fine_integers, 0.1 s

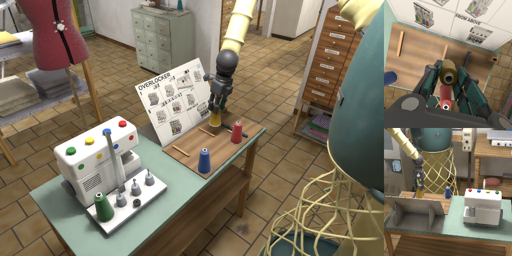R 594 -257 168, 15 -8 -98, -42 -91 1, 35. Camera 402 705 794, 24 -76 -61, -95 -30 0
59367,-25719,16757,30120,-6690,2601,3493

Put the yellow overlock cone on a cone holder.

60790,-20572,17583,30182,-6690,2621,2724
